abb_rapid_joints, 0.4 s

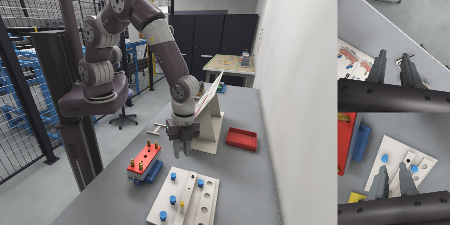R joints 43 28 22 96 0 34 41, 352 -459 971, 0 0 -100, 99 10 0, 24. L joints -10 5 20 109 0 46 7, 386 133 1086, 0 0 -100, 5 100 0, 30. Torso joints 760. Base. Camera 247 -892 1353, 13 88 -47, 99 -14 0
T_ROB_R: MoveAbsJ [42.8,27.5,22.2,96.4,0.0,33.9,41.2], vmax, fine, tool0;
T_ROB_R: g_MoveTo 23.8;
T_ROB_L: MoveAbsJ [-9.5,4.8,19.6,109.3,0.0,46.4,6.6], vmax, fine, tool0;
T_ROB_L: g_MoveTo 29.6;
Set_torso [760.2];
Set_base [0.0,0.0,0.0];

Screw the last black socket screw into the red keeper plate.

T_ROB_R: MoveAbsJ [41.5,36.1,20.6,87.4,0.1,35.7,13.2], vmax, fine, tool0;
T_ROB_L: MoveAbsJ [-9.5,4.8,19.6,109.4,0.0,46.4,6.7], vmax, fine, tool0;
Set_base [0.0,0.1,0.0];
